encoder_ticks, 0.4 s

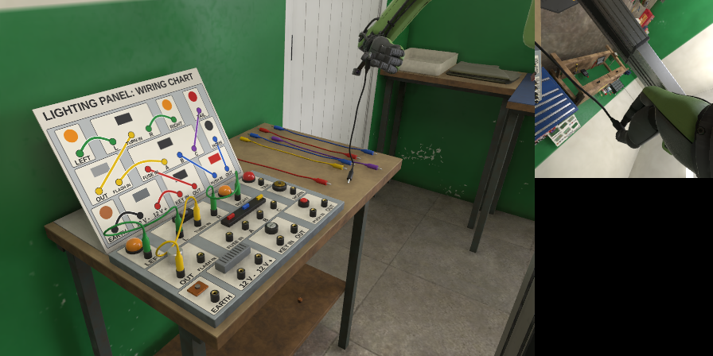R joints -58 85 70 109 -75, 241 -419 1132, 65 74 20, -71 68 -21, 1, tips 15 36 124, 16 58 124, 7 45 63, -10 44 56. Torso joints 853. Camera 470 531 1332, 0 -88 -47, -100 -1 1
1388,3012,2841,3286,1195,1,15,36,124,16,58,124,7,45,63,-10,44,56,853

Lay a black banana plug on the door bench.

1395,3014,2838,3296,1201,0,17,47,120,18,48,121,7,45,63,-10,44,56,840
